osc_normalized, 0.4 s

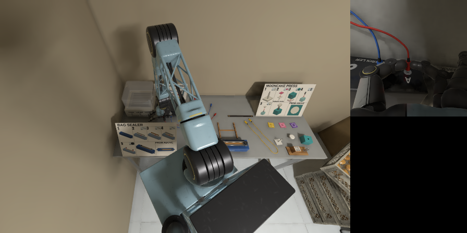R 623 -94 42, 11 0 -99, 42 91 5, 5, tips 0 -16 157, 30 122 159, 0 13 159, -30 121 160. Base. Head -32 57. Camera 0 167 1094, 46 -28 -84, -52 -85 0

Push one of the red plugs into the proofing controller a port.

[0.018, -0.010, -0.001, 0.000, 0.000, 0.000, 1.00, 0.000, 0.000, 0.000, 0.000, 0.000, 0.000, 0.000, 0.000, 0.000, 0.000, 0.000, 0.000, 0.000, 0.000, 0.000, 0.000, 0.000]
